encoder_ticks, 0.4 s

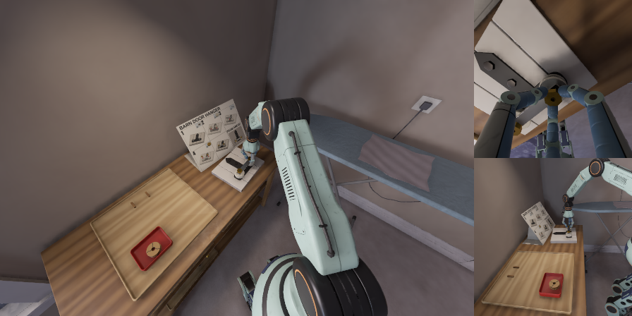R joints 14 52 75 3 46 118, 574 -152 79, 0 0 -100, -70 -71 0, 22, tips 0 -18 146, 17 9 146, -18 10 146. Torso joints 282. Base. Camera 44 177 790, 60 -27 -75, -42 -91 0
2211,2645,2898,2080,2566,3395,22,0,-18,146,17,9,146,-18,10,146,282,0,0,2048

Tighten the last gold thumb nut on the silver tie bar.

2210,2640,2906,2079,2562,3471,7,0,-2,137,-8,4,134,4,-4,132,282,0,0,2048
